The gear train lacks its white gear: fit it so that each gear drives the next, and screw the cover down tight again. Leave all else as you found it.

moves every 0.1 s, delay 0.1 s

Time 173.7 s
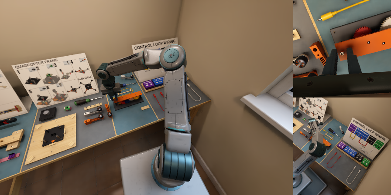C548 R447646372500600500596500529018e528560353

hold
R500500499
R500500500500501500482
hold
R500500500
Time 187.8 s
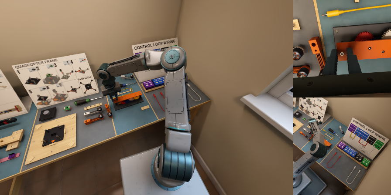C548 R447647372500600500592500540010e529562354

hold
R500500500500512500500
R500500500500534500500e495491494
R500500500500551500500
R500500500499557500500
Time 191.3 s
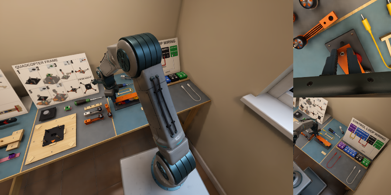C548 R447647372500600500491500600018e497537321

R500500500500442499500
R500500500500442499500
R500500500500443500500
R500500500500443500500e514505513
R500500500500443499500
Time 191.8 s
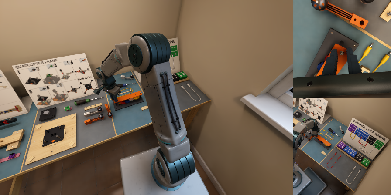C548 R447647372500600500410500544018e503538326

R501500500500442499500
R500500500500442500500
R500500500500443500500
R500500500500443499500e515509515
R500500500500442499500
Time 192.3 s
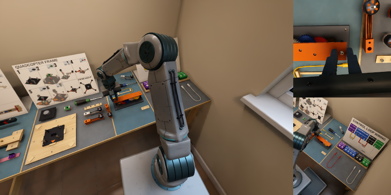C548 R447647372500600500416500446018e510541332

R501500501500442499500
R500500500500443500500
R500500500500443500500
R500501500500443499500e515513517
R500500500500442499500
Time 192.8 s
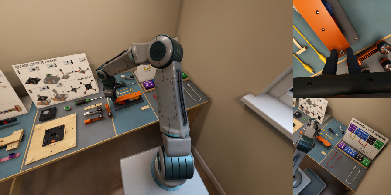C548 R447646372500600500503500400018e517546339

R500500500500442500500
R500500500500443500500
R500501500500443500500e513517515
R500501500500443500500
R501500501500442500500
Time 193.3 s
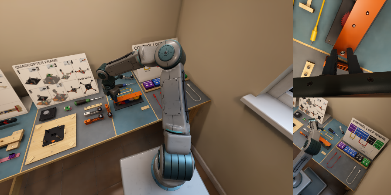C548 R447647372500600500587500451018e524554348

R500500500501442499500e511519514
R500500500501446500500
R500500500500466500500
R500500500500487500500
hold
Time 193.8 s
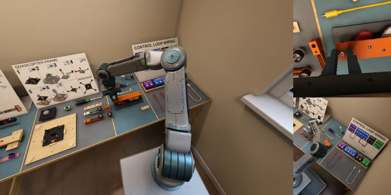C548 R447646372500600500593500538018e529562354

R500500500500500500500
hold
R500500500500500500482
R500500500
hold
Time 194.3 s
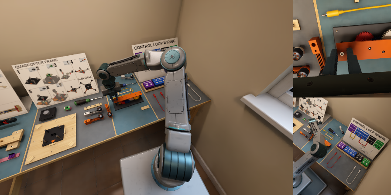C548 R447647372500600500592500540016e529562354

hold
R500500500500512500500
R500500500500532500500
R500500500500548500500e492485490
R500500499500553500500
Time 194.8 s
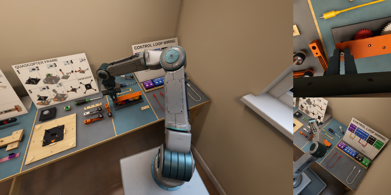C548 R447647372500600500598500521008e528560353

R500500499500554501500
R500500499500554501500
R499500500500555500500
R499500500499555500500e487488488
R499500500500554500500
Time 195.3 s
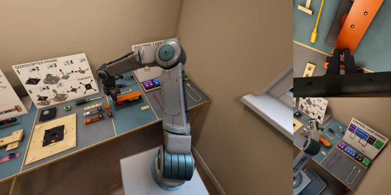C548 R447647372500600500573500432008e522551345

R499500500500554501500
R499500500500554501500
R498500500500554501500e488490487
R498500500500554500500
R498500501500555501500
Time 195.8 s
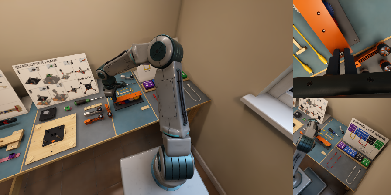C548 R447647372501600499485499401008e516545339

R498500501500555501500
R498500501501554501500
R498500501501554500500e488493489
R499500501500554501500
R499500501500554501500
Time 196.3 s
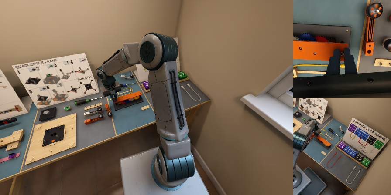C548 R447647372501600499410500457008e509541332

R499500501500554501500
R499500501500555500500
R499500501500555500500
R499500501500554500500
R500500501501554500500e491498491
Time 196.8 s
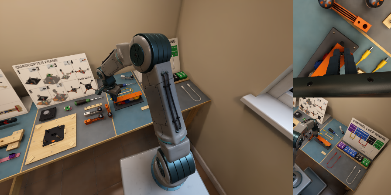C548 R447647372500600499413501550008e503538326

R500500501501554500500
R500500501500555501500
R500500501500555501500
R500500500500554500500
R500500500500542500500
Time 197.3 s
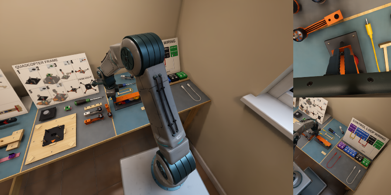C548 R447647372499600499493501600008e498537321

R500500500500522500500
hold
hold
R500500500500478500510
R500500500500457500509
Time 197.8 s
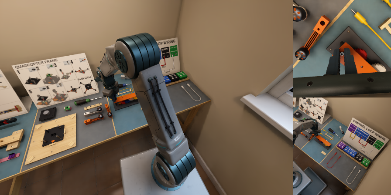C548 R447647372500600500531500595008e495537319

R501500500500446499500
R501500500500446499500e513502511
R500500500500446500500
R500500500500446500500
R500500500500445500500
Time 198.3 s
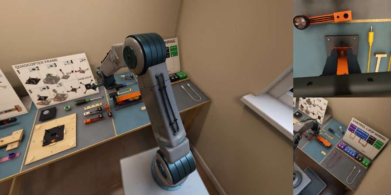C548 R447647372500600499447501585017e500538323

R500500500500445500500
R501500501500446500500e513504513
R500500500500446500500
R500500500500446499500
R500500500500446499500
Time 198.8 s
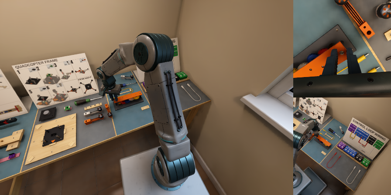C548 R447647372500600499400500504017e506540329

R500500500500446500500e514507513
R501500500500445500500
R501500500500445500500
R499500499500446500500
R500500500500446500500e513510514
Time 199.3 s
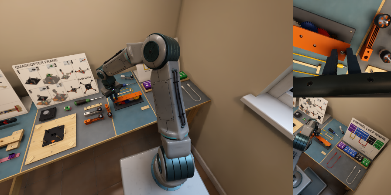C548 R447647372500600499440500420017e513543335

R500500500501446499500
R501500500501446499500
R500501500500446500500e514513516
R500501501500445500500
R500500501500445500500
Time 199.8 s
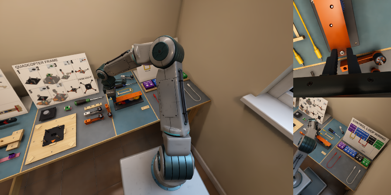C548 R447647372500600500532500405017e519548342

R500500499500446499500e512516515
R500500500500446499500
R500500501500446500500
R500500500500446500500
R500500499500446500500e511519514
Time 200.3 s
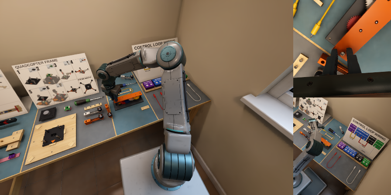C548 R447647372500600500596500473017e525556349

R500501500500449500500
R500500500500467500500
hold
R500500500500498500500
hold
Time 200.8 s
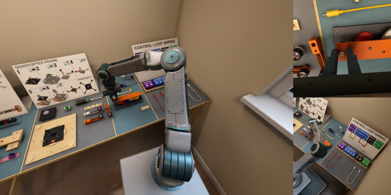C548 R447647372500600500592500540017e529562354

R500500500500500500483
hold
hold
hold
R500500500500512500500
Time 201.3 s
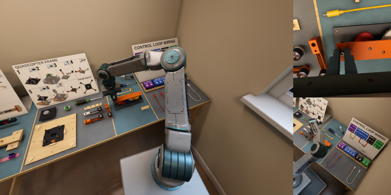C548 R447647372500600500592500540008e529562354

R500500500500532500500
R500500500500548500500e492485489
R500500500500554500500
R500500499500554500500
R500500499500554500500e489484487
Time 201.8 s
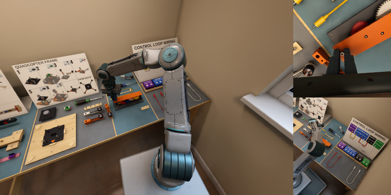C548 R447647372500600500599500483008e526557350

R499500500500554500500
R499500500500554501500
R499500500500554501500
R499500500500555501500
R499500500500555500500e487489487
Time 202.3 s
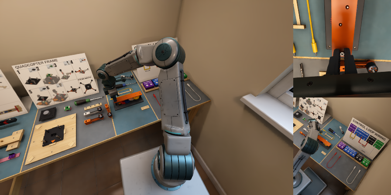C548 R447647372500600500542500409008e520549343

R498500500500554500500
R498500500500554501500
R498500501500554501500
R498500501500554501500
R498500501500554500500e488493489
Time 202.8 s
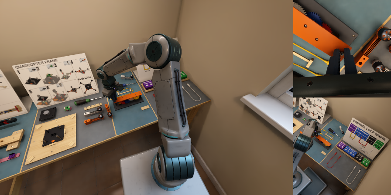C548 R447647372501600499449500414008e513543336

R499500501501554500500
R499500501501554501500
R499500501501555501500
R499500501500555501500
R499500501500554500500e489497491
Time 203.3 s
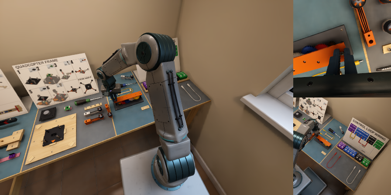C548 R447647372500600499400500494008e507540329

R499500501500554500500
R499500501500554501500
R500500501501554501500
R500500501500554500500
R500500501500555500500
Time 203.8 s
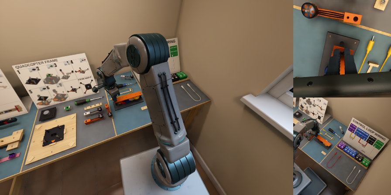C548 R447647372500600499438500578008e501538324

R500500500500555500500
R500500500501554500500e491499491
R500500500500542500500
R500500500500522500500
R500500500500507500500
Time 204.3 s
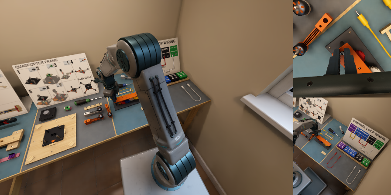C548 R447647372500600500524500597008e496537319

hold
hold
R500500500500500500511
hold
hold
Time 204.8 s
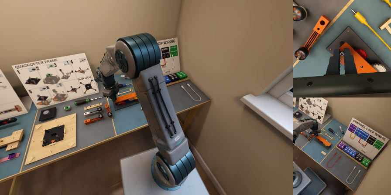C548 R447647372500600500530500595008e495537319

hold
R500493500
R500482501
R500473507501498500531
R499472517500494500500
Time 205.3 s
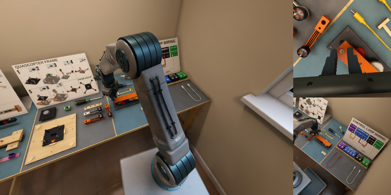C548 R447642373500600500530500595033e496536318

R498478532500488500500
R496486547500482500500
R495493555500479500500
R495496558500478500500
R495495558500477500500
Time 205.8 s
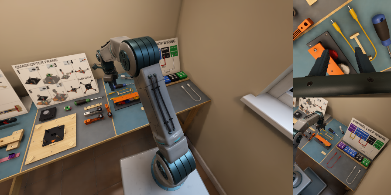C548 R445634393500600500503500600050e496541326

R495495558500477500500
R496496552501480500500
R497497542501484500500
R498497526501489500500
R499499512
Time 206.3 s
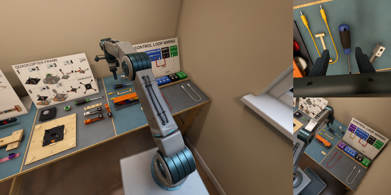C548 R442631419500600500469500595050e491561345

hold
hold
R500500500500500500500
hold
hold
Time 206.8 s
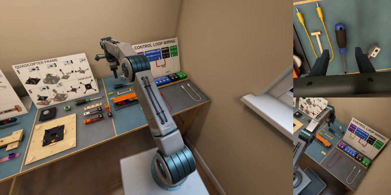C548 R442631420500600500466500594050e491565347

R500512499
R500526499500499500500
R500539499500498500500e502507506
R500544499e502510508
R501540499500499500500
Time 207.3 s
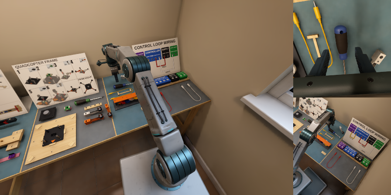C548 R442643420500600500465500594050e491566348

R501530500
R500523500
R500520500
R500519500
R500517500
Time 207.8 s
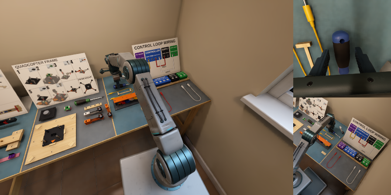C548 R442658420500600500464500593050e490571351

R500511500
hold
hold
hold
R500500500500500500460
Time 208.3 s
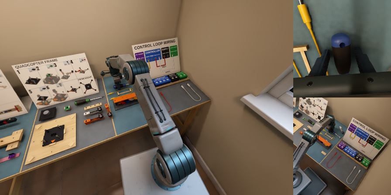C548 R442661420500600500464500593050e490573351

R500500500500500500460
R500500500500500500460
R500500500500500500490
R500498500500500500490
R500487500500500500490
R500474500
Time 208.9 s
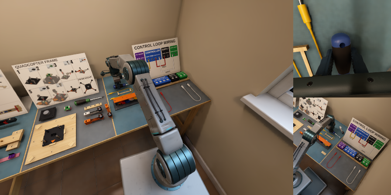C548 R442661420500600500464500593033e490573351

R500461499
R500454499
R501447499
R501444496499499501500
R500444489497496507500
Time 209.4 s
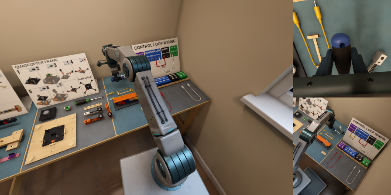C548 R442639419500600500464500593033e491566348

R500445482494493514500
R500448472489490522500
R499450465485487527500e546476497
R499452460483485530500e547483499
R501454458481484530500e542490501
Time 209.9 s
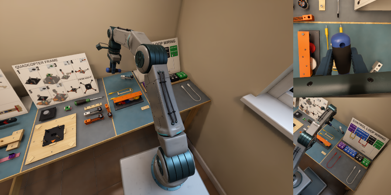C548 R442612407469593481449500586033e505553343

R501462456479485529500
R501472456477487528500
R502482457475488528500
R504488458473488528500
R505493459471488528500
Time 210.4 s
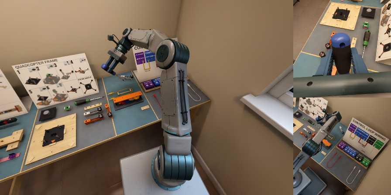C548 R442596385439553441431500572033e524551345

R505497462471489526500
R504506471478492519500
R503516481487496510500
R502522490495498504500
R501522496
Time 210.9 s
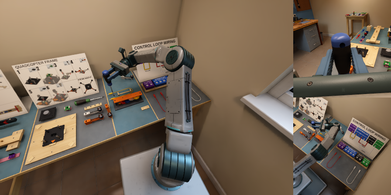C548 R445598370438507422422500562033e534561353

R500514500
R500505500
hold
hold
R500502498e504503501
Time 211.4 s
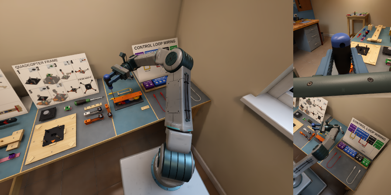C548 R445603370438507422421500562033e534563355

R500504497e504503502
R500505499e502503502
R500505502
R499505503
R499505503
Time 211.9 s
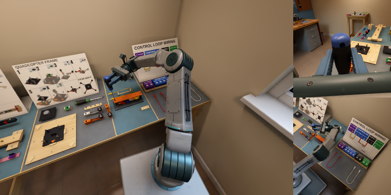C548 R445605369438507421421500562033e535565355

R499505501
R500505500
R500504500
hold
hold
R499503501500508500500
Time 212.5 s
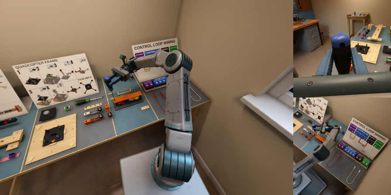C548 R444606370439506421421500562033e534566356

R498503501500515500500
R499503501501519500500
R499503502500519499500
R499503503500519499500
R499503503500519499500
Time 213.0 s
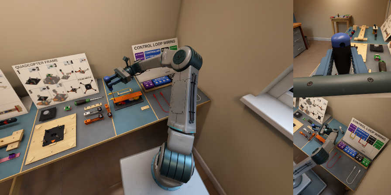C548 R444606370422506437437499578033e542559351

R499503503500520499500
R499503503500520498500
R500503503500520498500
R500502503500520499500
R500502503499520499500
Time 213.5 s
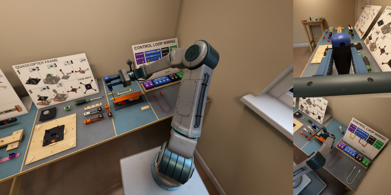C548 R443606371405506469469499595033e550549340

R500502503499520499500
R500502503499520499500
R501502503499520499500
R501502503499520499500
R501502503499521500500
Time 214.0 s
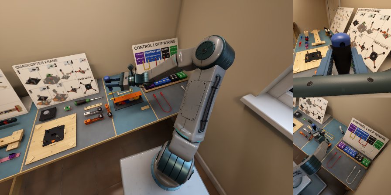C548 R443606372400506498498499600033e553544333

R501502503499521500500
R501502503499521500500
R501502502499520499500
R501502502499520499500
R501502502499514500500
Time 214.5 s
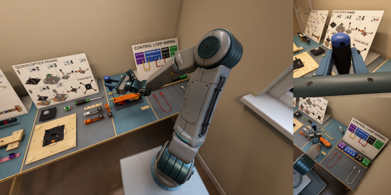C548 R443606373405506530530499595033e549537325

hold
hold
hold
R501498501499500499500e504499497
R501494500499497499500e507499494
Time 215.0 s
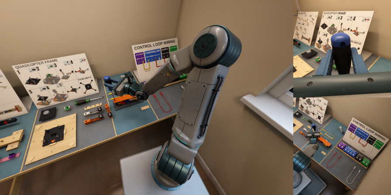C548 R443606374408506540540500592033e546535323

R501487500500496499500
R501482499501494500500
R507478501500488500500
R518477505500480501500
R532484511500475500500e531515509
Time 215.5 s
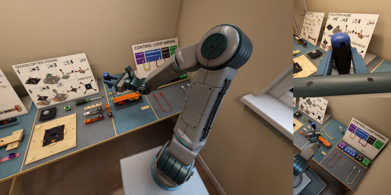C548 R444599374405507530530500595033e550533318

R541494515500473500500e525521519
R546500517500472499500
R549502517500471500500
R551502518500470500500
R551502518500470499500
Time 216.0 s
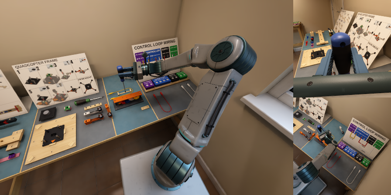C548 R464595381402506484484500599033e562544328

R546505516500473499500
R538510513500478500500
R525515508499486500500
R512518504
R503514501
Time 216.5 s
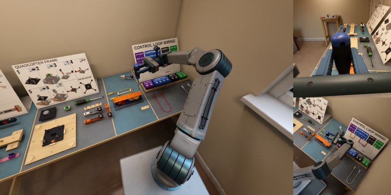C548 R485598388416507446446500584033e564561344

hold
R500501500
hold
hold
R500503497
R500506495500499501500
